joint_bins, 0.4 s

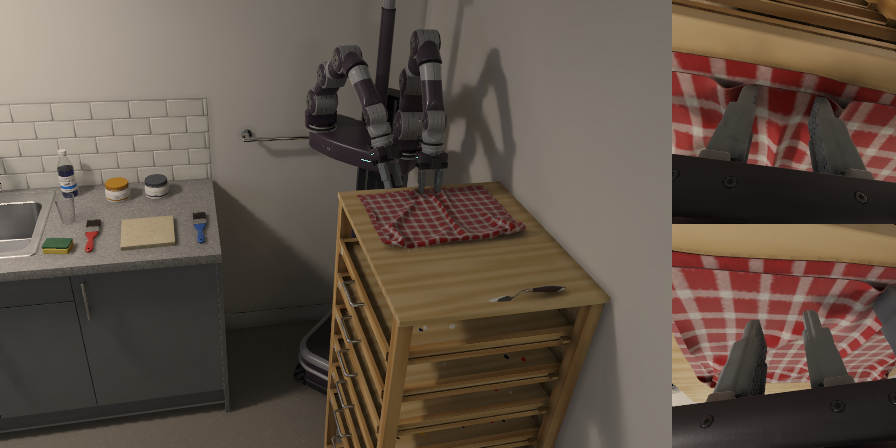R joints -53 34 8 78 14 31 -25, 387 300 428, 20 48 -85, -92 38 -1, 33. L joints 40 -4 16 127 -1 29 6, 289 384 395, 14 12 -98, -71 70 -1, 45. Torso joints 982. Camera 1979 1026 1334, -74 -43 -52, -53 85 5

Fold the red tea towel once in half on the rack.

130 180 105 62 79 149 212 193 128 127 128 128 128 128 128 122 128
